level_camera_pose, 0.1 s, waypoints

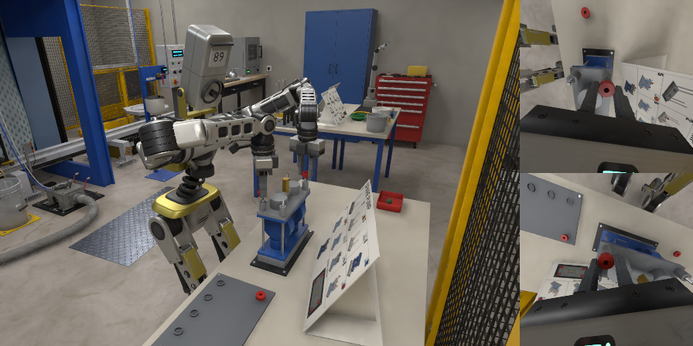R 5 432 896, 0 100 0, -7 0 100, 28. L 154 434 1043, 0 100 0, 80 0 -60, 28. Base. Camera 696, 0 39 92, 100 1 0
R501608474500600500493500600028 L539609511500600500580500440028 B500500500

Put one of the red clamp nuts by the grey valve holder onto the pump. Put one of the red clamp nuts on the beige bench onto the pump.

R501610474500600500494500600000 L539611511500600500579500439000
